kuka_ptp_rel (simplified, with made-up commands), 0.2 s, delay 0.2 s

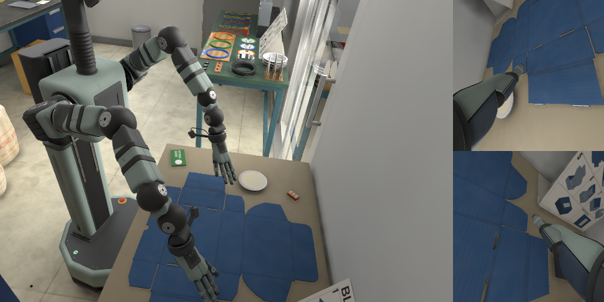R joints 113 0 -44 61 -39 -22 36, 639 -368 867, -19 7 -98, 92 -33 -20, 24, tips 47 87 63, 22 118 85, 4 129 86, -15 122 82. L joints 136 -11 9 96 -10 -14 -15, 533 50 866, -17 12 -98, -80 56 21, 24, tips 46 -87 63, 22 -119 84, 3 -129 86, -15 -122 82. Torso joints 655. Base. Camera 809 -748 1628, -23 75 -62, 93 36 9

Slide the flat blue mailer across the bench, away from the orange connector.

R: PTP_REL {A1 -0.26, A2 0.30, A3 0.14, A4 -0.59, A5 0.02, A6 -0.26, A7 0.08}
R: GRIP(24.2)
L: PTP_REL {A1 -0.22, A2 -0.17, A3 0.03, A4 -0.43, A5 0.04, A6 -0.23, A7 0.16}
L: GRIP(24.3)
